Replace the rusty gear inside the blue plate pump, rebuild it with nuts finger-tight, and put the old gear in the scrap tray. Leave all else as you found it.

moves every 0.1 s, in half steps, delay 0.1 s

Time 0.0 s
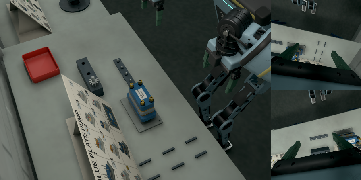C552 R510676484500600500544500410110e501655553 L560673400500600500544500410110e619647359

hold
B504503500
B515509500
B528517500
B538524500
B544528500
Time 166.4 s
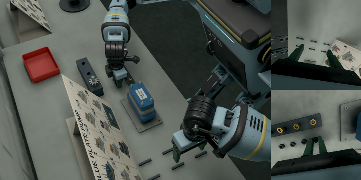C552 R475744450500600500544500410017e483681527 L534699347500600500410500456078e607660326

hold
R500500500500500500515 L491500519
R500498500500500500513 L479500543
R500486500 L462502575e444492512
R501470502500502500500 L449506600e424486521
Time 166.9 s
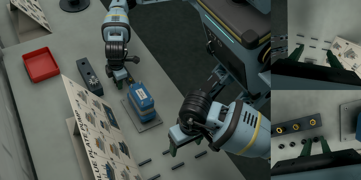C552 R475744450500600500544500410030e483681527 L531699353500600500410500455078e604660327

R497448514500514500500 L441508614
R493430529500530500500 L440508616
R487416547500548500500 L440508621
R484410561500562500503 L440508621e399494560
R482410571499568498500e507454564 L439506619e405490568
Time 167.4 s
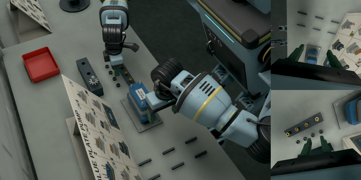C552 R472724460499600500511500401030e483672536 L514701388501600499410500455078e573657340

R479408574499572498500 L437506620e405496579
R480408571500572500500 L442510611e417502581
R481410569502572499503 L450518597e435500573
R484426559502570499495 L467526561e461508547
R485442552500572500500 L482530529
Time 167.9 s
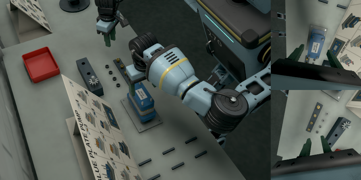C552 R467700479500600500446500416032e488661552 L500705415501600499410501456078e553657360

R488470540500570500500 L494526507
R489492526502566499500 L498516501
R494506511502548499500 L499508498
R499508503500530500500
R502506499500516500500
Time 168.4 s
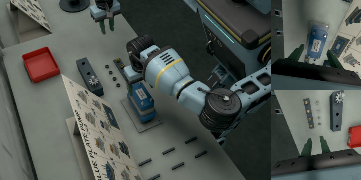C552 R465697485500600500411500453028e490660556 L499709416501600500410500456078e552660361

hold
hold
hold
L501504497
L501510497
R500500500 L502518499
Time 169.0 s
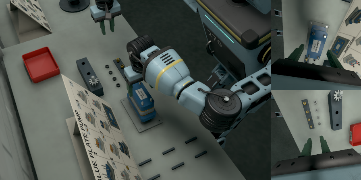C552 R465697485500600500410500456028e490660556 L499710416500600500410500456078e552660360

L502524499
L500528500
L500528500
L502528499
L502526499
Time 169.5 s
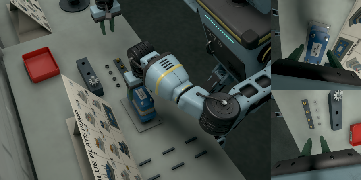C552 R465697485500600500410500455028e490660556 L500717416501600500410500456078e553664360

L500518500
L500508500
hold
hold
L500500500500500500460
L500500500500500500460
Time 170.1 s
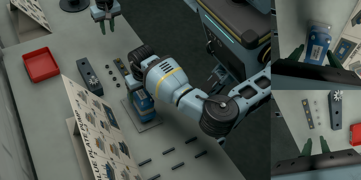C552 R465697485500600500410500456028e490660556 L500720416500600500410500456078e553666360

L500500500500500500460
L500500500500500500460
L501500502500500500490
L501500502500500500490
L501500502500500500490
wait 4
L501486502
L501470502
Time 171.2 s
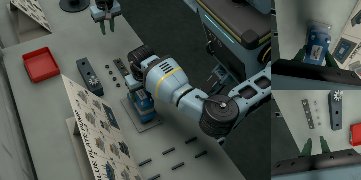C552 R465697485500600500410500456028e490660556 L500720416500600499410500456058e553666360

L501454502e501470502
L501448502
L500450500
L501444497
L503440492
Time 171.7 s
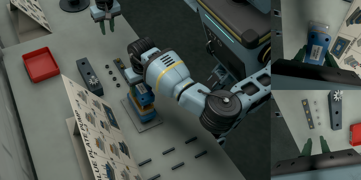C552 R465697485500600500410500455028e490660556 L500708416501600500410500456058e553659360

L509446481
L526464454
L545482427e554492438
L553498410e569502428
L556506407e576510429
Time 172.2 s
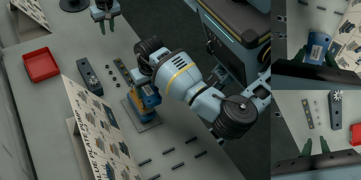C552 R465697485500600500410500455028e490660556 L508701401500600500410500456058e564657348

L555514410e581516434
L555518408e582516442
L553526408e586520447
L550534412e584520456
L548550419e579524465
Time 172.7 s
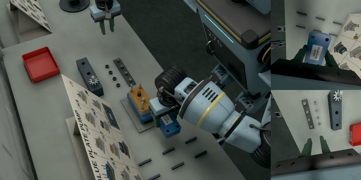C552 R465697485500600500410500455028e490660556 L523710375500600500410500456058e586663332

L542560428e571526472
L531578450e551534483
L518586471e529536492
L506574489e510530498
L498556496e501526502
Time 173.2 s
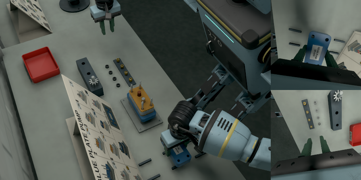C552 R465697485500600500410500456028e490660556 L529732363500600500410500456058e598672328

L496536502e496512502
L499526503
L501518502
L501506502
L501500502
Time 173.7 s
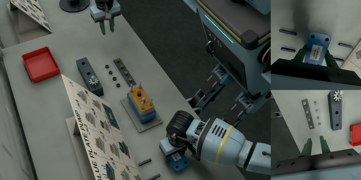C552 R465697485500600500410500456028e490660556 L529741363500600500410500456058e597675329

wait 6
L501492502
hold
hold
hold
L500500500500500500520
hold
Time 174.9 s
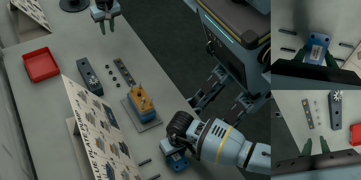C552 R465697485500600500410500455028e490660556 L529741363500600500410500456060e597675329

L503502501
hold
L500494500
L501478502
L499462503
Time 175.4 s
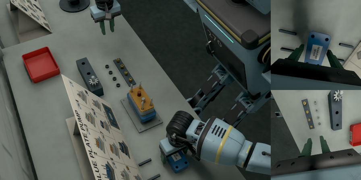C552 R465697485500600500410500455028e490660556 L529739363500600500410500456078e597674328

L499452503
L489438520500500500503
L474424546
L459422573500500500495e430464525
L451434590e415464536
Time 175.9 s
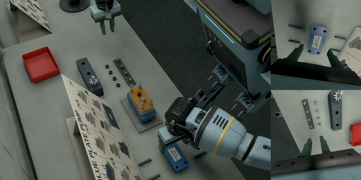C552 R465697485500600500410500455028e490660556 L526725368500600500410500456081e593670329

L445446597e410470544
L443452602
L439450604
L439452604
L442462600e421472576
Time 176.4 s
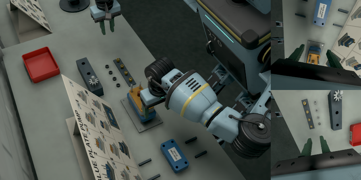C552 R465697485500600500410500456028e490660556 L511709395500600499411500455076e568662343

L448478589
L462498566
L478518535
L492526512
L499520503
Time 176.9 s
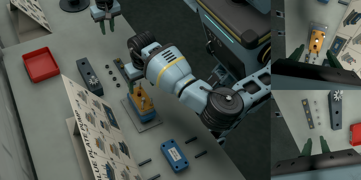C552 R465697485500600500410500456028e490660556 L500706416501600499411500455076e552659360

L500512500
hold
hold
hold
hold
L500504500
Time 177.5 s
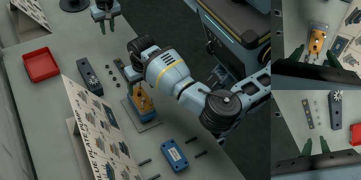C552 R465697485500600500410500455028e490660556 L500709416500600500410500455076e552660360

L503510501
L503518501
L500524500
L499526498
L499526498
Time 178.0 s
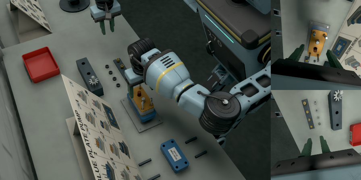C552 R465697485500600500410500456028e490660556 L500714416500600500410500455076e552663360

L500526500
L500528500
L500528500
L502526499e500506500
L502518499
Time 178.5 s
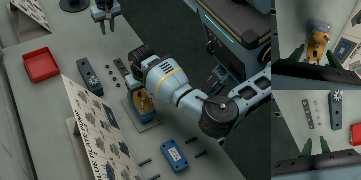C552 R465697485500600500410500456028e490660556 L500721416500600500410500455076e553667360

L500508500
L500504500
hold
L500500500500500500460
L500500500500500500460
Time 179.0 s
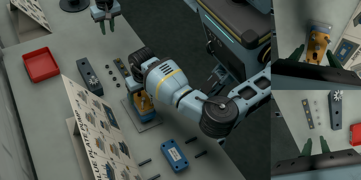C552 R465697485500600500410500456028e490660556 L500722416500600500410500455072e553667359

L500500500500500500460
L500500500500500500460
L501500502500500500490
L501500502500500500490
L501500502500500500490
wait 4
L500488500
L500474500
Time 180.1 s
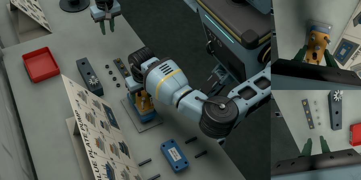C552 R465697485500600500410500455028e490660556 L500722416500600500410500455058e553667359

L501464502
L503464501
L503464501
L501464502
L501464502
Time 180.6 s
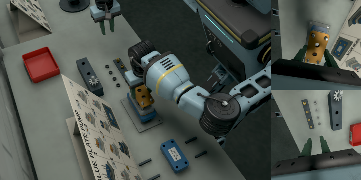C552 R465697485500600500410500455028e490660556 L500713416500600500410500455058e553663360

L501462502
L503462501
R501500497 L505462496
R510502483 L513458473e516474482
R521504463 L524456449e534474462
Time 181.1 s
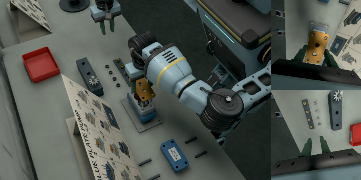C552 R466697484500600500410500456028e489660555 L501702414500600499410500456058e554657358

R537506433 L535466424e550486444
R549508406 L541480411e561496438
R555506392 L544486403e567502437
R556506390 L547488404e569500443
R556508390 L548490408e572500448
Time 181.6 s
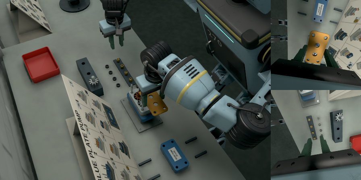C552 R479699459500600501410500456028e483659534 L512697390500600500410500455058e571656342

R552508387 L549488410e574500454
R554510386 L551490409e577506457
R555510388 L548492408e576504464
R552516396 L548492408
R543522412 L548490413
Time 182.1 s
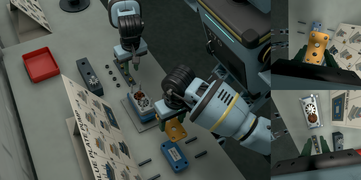C552 R493702428500600501410500456028e484658504 L525694365500600500410500456058e592657330

R529532445 L545498416
R513530473 L539502423
R505524491 L527510445
R503516497 L515518470
L506518489
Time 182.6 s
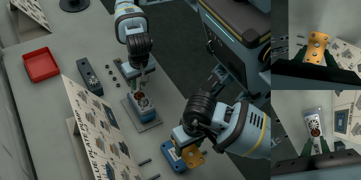C552 R497709420500600500410500456028e486661496 L534697347500600500410500456058e606660326

L501512497
L500504500
hold
hold
hold
R503504501
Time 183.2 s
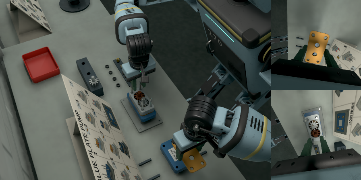C552 R497709420500600500410500455028e486661496 L535699347500600500410500455058e607661326

R503510501
R503520501
R500526500
R500532500
R500532500
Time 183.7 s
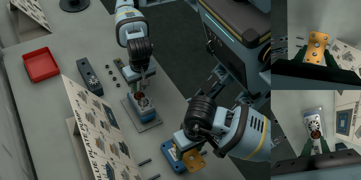C552 R498715420500600500410500455028e486664496 L535699347500600500410500455058e607661326

R500532500
R500528500
R500518500
R500508500
hold
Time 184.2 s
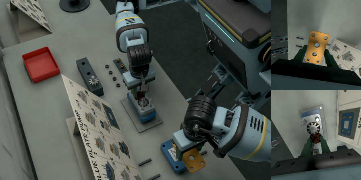C552 R498721420500600500410500455028e486668496 L534699347500600500410500455058e607661326

hold
R500500500500500500472
hold
hold
hold
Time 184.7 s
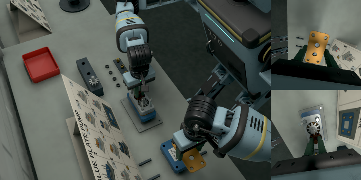C552 R498721420500600500410500456014e486668496 L535699347500600500410500455058e607661326

hold
hold
R501482502
R501464502
R501450502
R501444502
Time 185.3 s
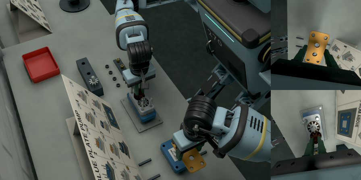C552 R498716420500600500410500455013e486666496 L534699347500600500410500455058e607661326

R500442500
R500444500
R501444502
R499442503
R486438508499506503500
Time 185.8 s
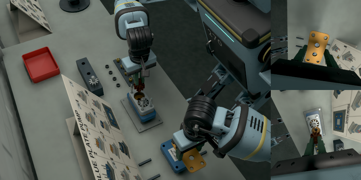C552 R497699420500600500410500456013e487656496 L534699347500600500410500455058e607661326

R468438516497514508500
R433452532495526513500
R401472548492538516500
R386492559490542517500
R380502566489542520500e487498577
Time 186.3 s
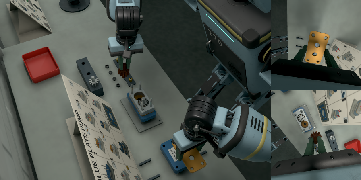C552 R477689431487599496403487482013e485651508 L534699347500600500410500455058e607661326

R384508564486540519500e490504574
R381508563484542518500e492510568 Le498494501
R382508560484540518500e496512558
R378508562484540518500
R382510560481540517500
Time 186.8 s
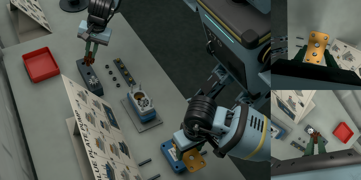C552 R448691446470595491406472518013e483653523 L534698347500600500410500455058e607660326

R383514562478540516500
R383512562477538516500
R381514563474538515500
R383520562474536515500
R386526563474536515500
